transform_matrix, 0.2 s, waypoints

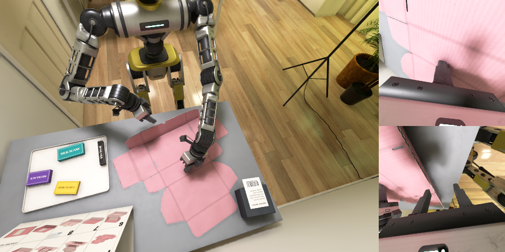R 352 -104 115, -2 43 -90, -98 -20 -7, 56. L 619 -6 16, 26 -39 -88, -19 88 -44, 0. Base. Camera 799 -104 801, -44 20 -87, 31 95 6
right matrix: 0.211 -0.977 -0.019 0.352 -0.882 -0.199 0.428 -0.104 -0.422 -0.074 -0.903 0.115; gripper: 0.056
left matrix: -0.946 -0.187 0.265 0.619 -0.282 0.876 -0.390 -0.006 -0.159 -0.444 -0.882 0.016; gripper: 0.000
base: 0.000 0.000 0.000

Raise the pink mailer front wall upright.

right matrix: 0.223 -0.975 -0.024 0.340 -0.880 -0.211 0.426 -0.107 -0.420 -0.074 -0.905 0.113; gripper: 0.058
left matrix: -0.947 -0.191 0.260 0.618 -0.283 0.879 -0.385 -0.005 -0.155 -0.438 -0.886 0.006
